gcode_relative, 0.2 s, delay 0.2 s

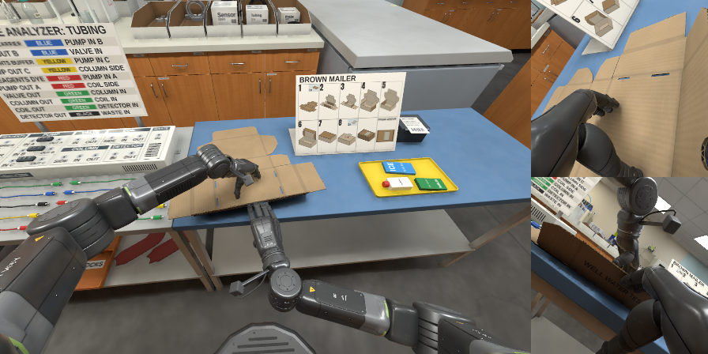R 420 9 813, 67 15 -73, 71 17 69, 96, tips 15 -12 123, 21 106 124, 4 106 125, -13 107 122, -28 104 102. L 576 34 817, 2 -1 -100, -78 62 -2, 96, tips 16 7 123, 21 -106 124, 4 -106 126, -12 -107 122, -28 -104 102. Base. Head -3 46. Camera 85 -4 1398, 67 -3 -74, -5 -100 0

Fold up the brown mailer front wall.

T1 G91 G1 X9.3 Y-3.1 Z4.8 A-0.3 B2.3 C0.0 S96.0
T2 G91 G1 X0.0 Y0.0 Z0.0 A0.0 B0.0 C0.0 S95.6
T2 M100 (middle) 0.5 -0.4 -1.1
